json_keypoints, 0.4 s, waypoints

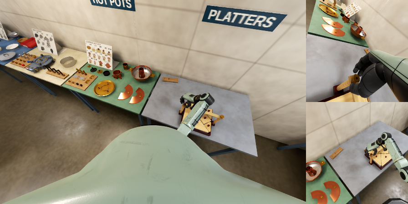R 574 -294 1000, 1 -1 -100, 90 44 0, 34, tips 20 30 148, 30 83 150, 8 83 150, -13 49 79. Base. Camera 99 -1 1792, 54 -1 -84, -1 -100 0
{"arm": {"points": [573.2, -292.4, 1119.6, 549.7, -306.0, 999.6, 598.3, -281.9, 999.7], "thumb": [19.8, 29.7, 148.4], "index": [30.3, 83.2, 150.0], "middle": [8.0, 83.0, 149.8], "ring": [-13.4, 48.7, 79.3]}, "base": [0.0, 0.0, 0.000]}

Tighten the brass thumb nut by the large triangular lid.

{"arm": {"points": [573.6, -294.7, 1120.5, 559.2, -318.1, 1000.6, 587.6, -271.8, 1000.5], "thumb": [20.0, 29.6, 148.5], "index": [30.3, 83.1, 150.0], "middle": [8.0, 83.2, 149.7], "ring": [-13.4, 48.7, 79.4]}, "base": [-0.2, 0.0, 0.000]}
